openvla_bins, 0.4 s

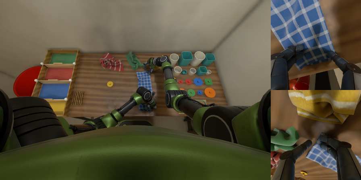R 105 -190 1019, -33 33 89, 67 74 -3, 18, tips 0 -19 146, 12 17 146, -12 17 146. L 102 126 899, -6 32 95, 88 46 -10, 63, tips 0 40 146, 12 -40 147, -12 -40 147. Base. Head 0 69. Camera 905, 0 -36 -93

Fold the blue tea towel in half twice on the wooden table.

128 128 128 128 128 128 39 128 128 128 128 128 128 128 128 128 128 129 128 128 128 128 132 128 129 128 128 128 128 128 128 128 128 128 128 128 128
